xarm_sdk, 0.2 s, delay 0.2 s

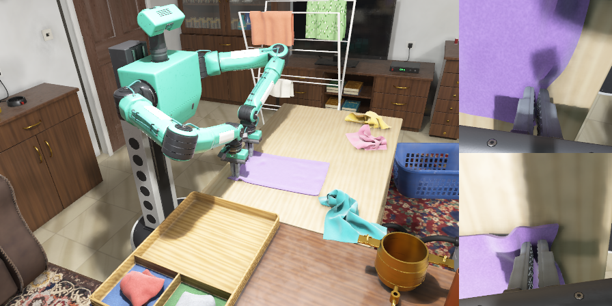R 430 -79 796, 0 0 -100, -100 -9 0, 7. L 415 100 796, 0 0 -100, -100 -9 0, 5. Base. Camera 1065 -1219 1668, -43 75 -51, 88 46 -7
right.set_servo_cartesian([430.2, -78.9, 796.0, 179.9, 0.1, -84.6])
right.set_gripper_position(53)
left.set_servo_cartesian([414.5, 100.0, 795.7, -180.0, 0.2, -85.0])
left.set_gripper_position(40)
base.move(0.0, 0.0, 0.0)

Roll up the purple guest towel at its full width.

right.set_servo_cartesian([433.8, -79.3, 794.4, 180.0, 0.0, -84.7])
left.set_servo_cartesian([418.0, 100.5, 793.8, -180.0, 0.2, -84.5])
left.set_gripper_position(0)
base.move(0.2, 0.0, 0.0)
